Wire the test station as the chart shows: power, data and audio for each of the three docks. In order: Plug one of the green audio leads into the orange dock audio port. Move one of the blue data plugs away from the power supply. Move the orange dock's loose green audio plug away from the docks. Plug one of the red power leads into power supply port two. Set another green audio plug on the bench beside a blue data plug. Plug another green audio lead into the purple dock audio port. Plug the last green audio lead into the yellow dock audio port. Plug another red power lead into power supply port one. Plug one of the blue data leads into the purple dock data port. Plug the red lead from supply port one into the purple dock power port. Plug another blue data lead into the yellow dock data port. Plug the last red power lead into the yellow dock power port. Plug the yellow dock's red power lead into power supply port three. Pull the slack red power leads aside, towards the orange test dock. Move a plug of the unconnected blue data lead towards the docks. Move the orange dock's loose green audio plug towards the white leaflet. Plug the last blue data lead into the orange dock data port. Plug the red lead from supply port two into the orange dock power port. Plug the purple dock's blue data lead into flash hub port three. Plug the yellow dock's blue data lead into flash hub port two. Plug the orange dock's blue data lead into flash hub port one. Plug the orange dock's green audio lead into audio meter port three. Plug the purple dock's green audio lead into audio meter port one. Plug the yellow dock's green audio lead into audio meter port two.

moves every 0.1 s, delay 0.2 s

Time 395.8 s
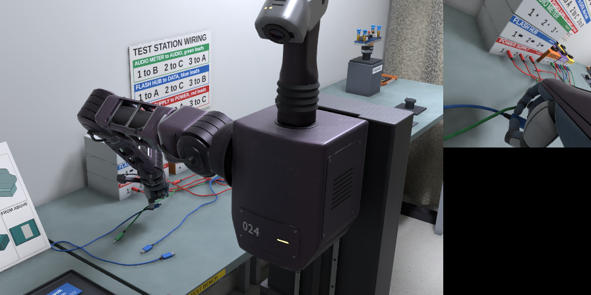C522 R457689601500600500502500600002t515529591i516549592m506538553r491536547l482535543e442598534

R500499499
hold
hold
hold
hold
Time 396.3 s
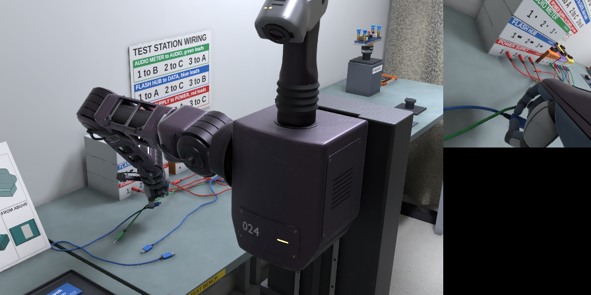C522 R457688601500600500502500600002t515529591i516549592m506538553r491536547l482535543e441597534

B498500501
B492502506
B483504512
B474506519
B465507526
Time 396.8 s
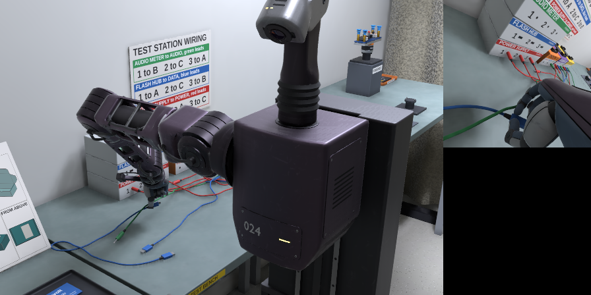C522 R456688601501600500501500600002t515529591i516549592m506538553r491536547l482535543e442597534

B457508531
B451510536
B446511540
B442511543
B439511544
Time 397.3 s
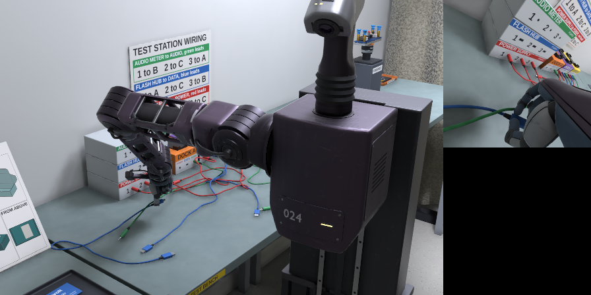C522 R460688606500600500490500599002t515529591i516549592m506538553r491536547l482535543e452597537

B438512545
B438512545
B440511544
B444510541
B450510537
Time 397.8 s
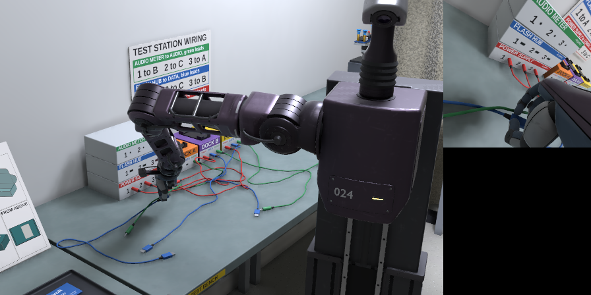C522 R463688613500600500473500596002t515529591i516549592m506538553r491536547l482535543e466597544

B455509533
B463507527
B471506521
B480505515
R501499497 B490503508
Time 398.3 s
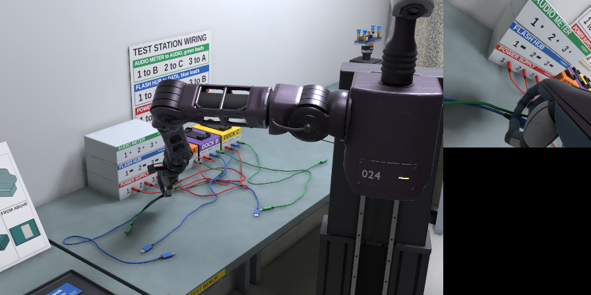C522 R464688619500600500461500592002t515529591i516549592m506538553r491536547l482535543e477597551

hold
hold
hold
hold
hold
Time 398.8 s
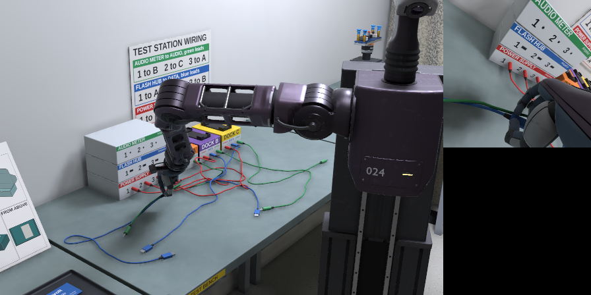C522 R464688619500600500459500591002t515529591i516549592m506538553r491536547l482535543e479597552

R502499499500498500500
R503499499500496500500
R506499501500492500500
R508499503500489500500
R511499503500485500500
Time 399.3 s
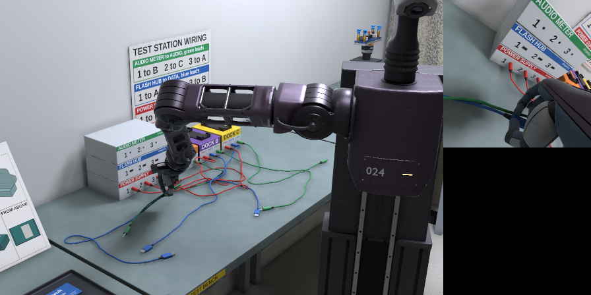C522 R465688620500600500456500590002t515529591i516549592m506538553r491536547l482535543e479597552

R512499504500483501500
R513499505500481501500
R512499505500480500500
R513499505500480500500
R513499505500481500500
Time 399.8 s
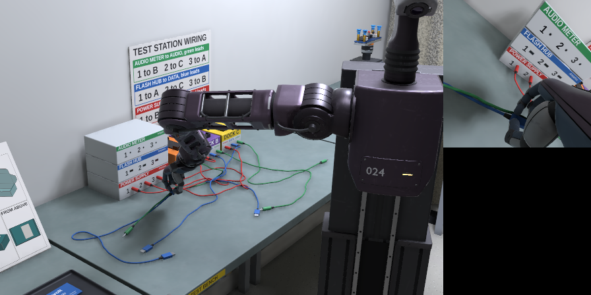C522 R470688623500600500432500573002t515529591i516549592m506538553r491536547l482535543e481603555

R513499505500481500500
R512500505500481500500
R511504504500483501500
R510508503500486501500e511514515
R507514502500490500500e511512516
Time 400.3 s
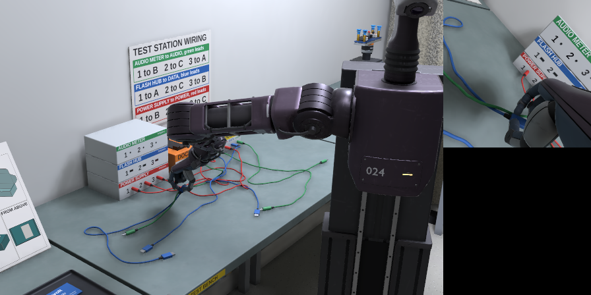C522 R476688626500600500411500546002t515529591i516549592m506538553r491536547l482535543e484612560

R505519502500493500500
R503522500
R501522499
R500518498
R501514498
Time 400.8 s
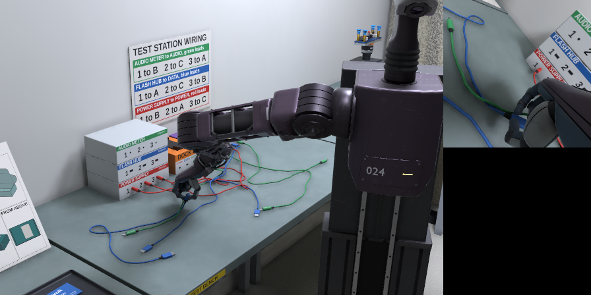C522 R479697627500600500406500533002t515529591i516549592m506538553r491536547l482535543e490619566

R501508498
R501504499
hold
R500502498
hold
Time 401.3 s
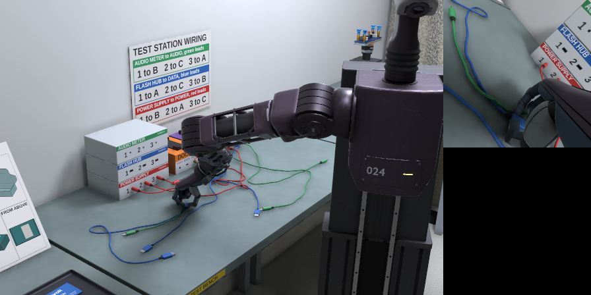C522 R479702627500600500406500533002t515529590i516550592m506538553r491536547l482535543e492623568

hold
R500499499
hold
hold
hold
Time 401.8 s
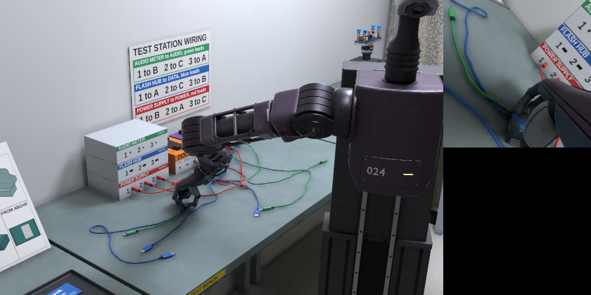C522 R479702627500600500406500533002t515529590i516549592m506538553r491536547l482535543e492623568

R501499499
hold
hold
hold
Rt501509496i501491495
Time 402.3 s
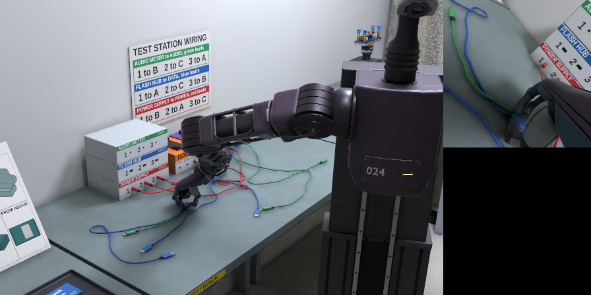C522 R479702627500600500406500533002t515529590i516549592m506538553r491536547l482535543e492623568

R500500499t501507496i501493496m500500501l500500501
R500502498t500501498i500499498m500499504r501498502
R501502498t500494500i499506499m500500506r500498506l501497505
Rt500492502i498508500m500499508r500499507l501498506
Rt500491502i498509501
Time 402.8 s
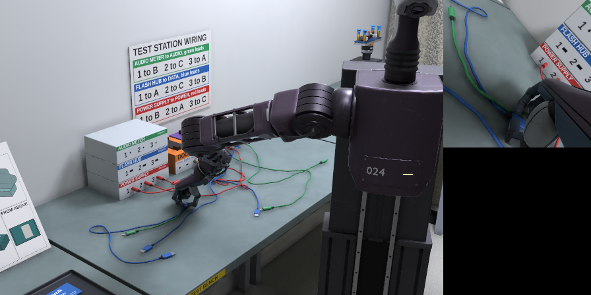C522 R479702627500600500406500533002t515529590i516549592m506538554r491535548l481535543e492623568

Rt500496500i499505501l500500503
Ri499503501r500500501
hold
hold
hold
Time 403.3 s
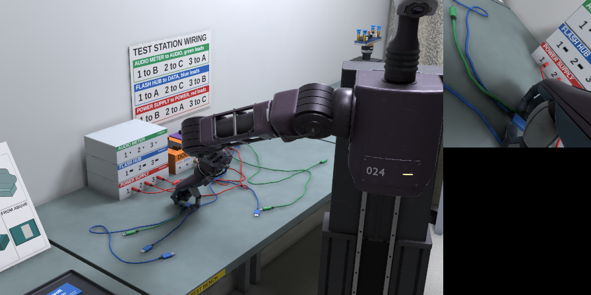C522 R479703627500600500406500533013t515521591i514558591m506537562r491534555l482533550e492623568

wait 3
R500496499
R500491498
R501482498500499500500i500499500
R501474498
R501469499
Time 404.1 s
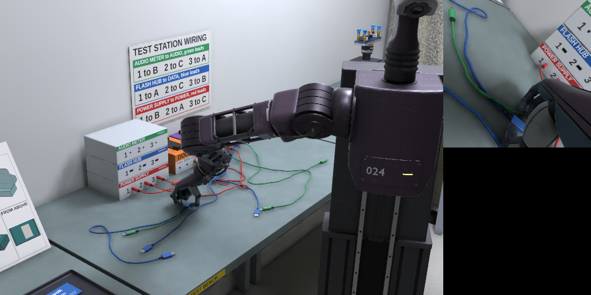C522 R478701627500600500406500533014t515521590i514558592m506537562r491534555l482533550e491622567

R501469499
R501475499
R501483499
R500491499
hold
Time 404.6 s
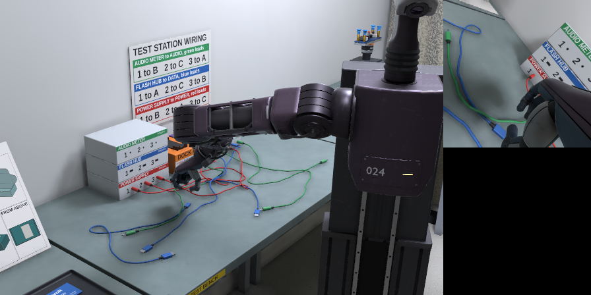C522 R479687627500600500405500533013t515521590i514557592m506537562r491534555l482533550e487614565

hold
hold
R502502501499501498500t500502500i501498499
R502505505498502497500t500505499i501495498m500500499r500500499l500500499
R503510509496504495500t499501500i500499500m499500500r500500501l501500500
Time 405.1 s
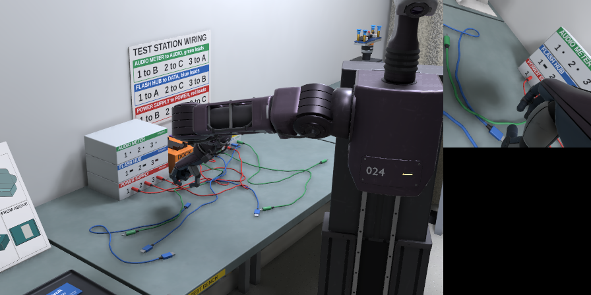C522 R479685627500600500406500533013t515521590i514557592m506537562r491534555l482533550e487613565

R504513512494505493500t500503499i500497499m500500499r500500499l500500499
R504514513494505492500t500502501i500497501m500500501r500500501l500500501
R504514513494505492500t500503501i500496501
R504514513494506492500t500503501i500496501
R504514512494506493500t500503500i500495500
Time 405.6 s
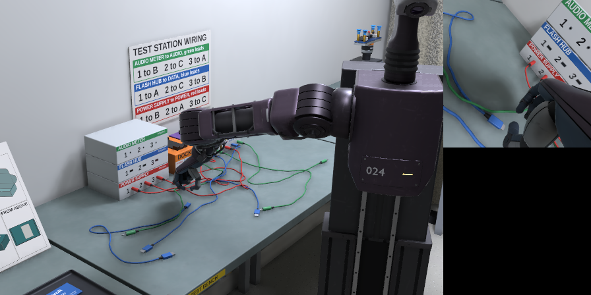C522 R480692632511599490409514539006t514525590i515552591m505536562r491534555l482533550e491618569

R503513510495505494500
R502512506497503496500t500498500i500499500
R501511502t500501499i500497499m500500499r500500499l501500499
R500510499t500503500i500499500m499500500r501500500l501500500
R498508497500501501500t500502499i500498499m499500500r501500500
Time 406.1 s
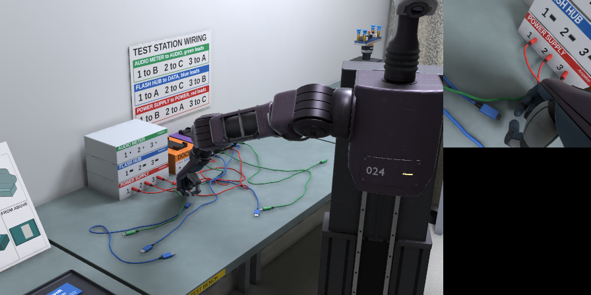C522 R482698637520596480414528544001t514528591i515548592m505536562r491534556l482533550e500624577

R493506496t501504498i501496498m500500499r500500499l500500499
R488503495500502500500t500501499i500499499m501500500r499500500l499500500
R483501493500503500500t501504499i501496499m500500499r499500499l500500499
R481499492500504500500t500501501i500502501m500500501r500500501l500500501
R481499492501504500500t500501500i500499500r501500500l501500500
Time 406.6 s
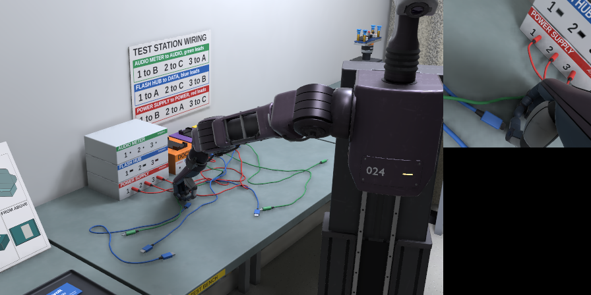C522 R478703637520596479416528546000t515531589i516545590m505536561r492534555l482533550e502626578

R482498490501504500500t499500501i499503501r500500501
R484499488500504500500i499503501
R485499486500504500500
R486499486500505500500
R486498485500505501500
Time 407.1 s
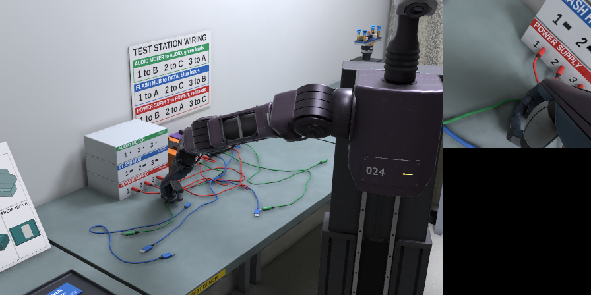C522 R468703632519596478419528552000t514532590i516546591m505536562r492534556l483533550e498625575

R487498486500505500500i500501501
R493494488500503500500
R501489492500502501500t501498500i500502501
R507483494501504503500t500498500
R510480495503508505500t500497500i499503499
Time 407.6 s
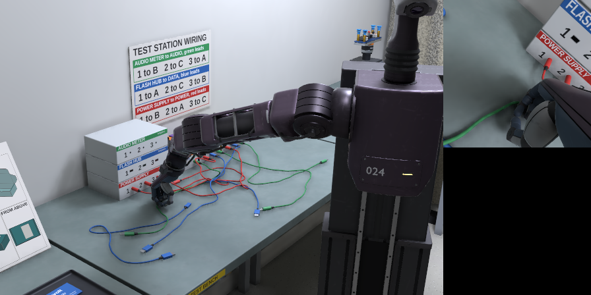C522 R462701626516596476423527558000t514532590i516547592m505536562r492534556l482533550e493622569

R510478494504511508500i500502499
R509478494505512509500t500498500
R507482495504511508500t500498500i500501500
R506487496503508505500
R504493498502505503500
